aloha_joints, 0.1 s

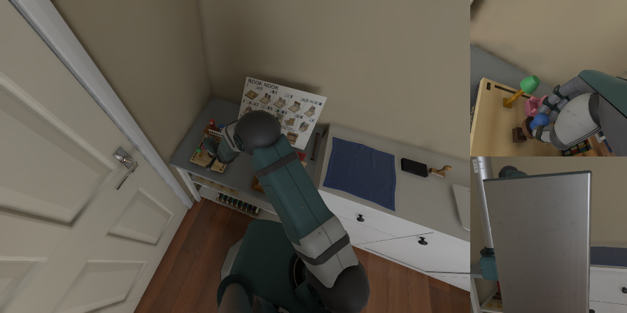R joints -55 59 100 -30 -5, 412 523 848, 18 17 -97, 50 83 24, 15, tips 15 32 124, 24 63 125, 6 61 125. Torso joints 718. Base. Head 24 60. Camera 1 201 1653, 46 20 -86, 41 -91 0
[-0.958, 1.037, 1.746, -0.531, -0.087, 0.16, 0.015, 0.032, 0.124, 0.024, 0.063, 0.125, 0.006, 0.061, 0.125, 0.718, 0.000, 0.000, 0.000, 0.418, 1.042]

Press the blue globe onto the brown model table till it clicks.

[-0.958, 1.036, 1.745, -0.531, -0.087, 0.00, 0.016, 0.041, 0.122, 0.023, 0.055, 0.123, 0.006, 0.059, 0.124, 0.718, 0.000, 0.000, 0.000, 0.417, 1.042]
